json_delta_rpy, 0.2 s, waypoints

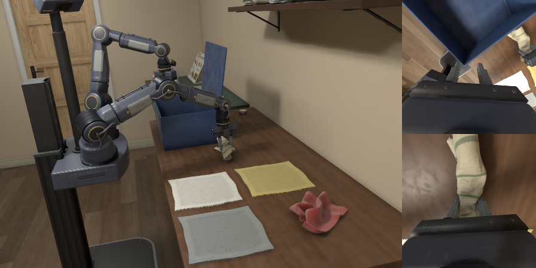R 653 -34 47, 4 0 -100, 100 1 4, 38. L 416 191 302, 0 0 -100, 71 -70 0, 40. Base. Camera 247 -1635 711, 17 93 -33, 98 -20 -8

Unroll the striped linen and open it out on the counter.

{"right": {"position": {"x": -12.0, "y": -4.3, "z": 13.7}, "rotation": {"roll": -0.1, "pitch": -5.9, "yaw": 0.0}, "grip": 0.31}, "left": {"position": {"x": 0.3, "y": 0.0, "z": -0.1}}}
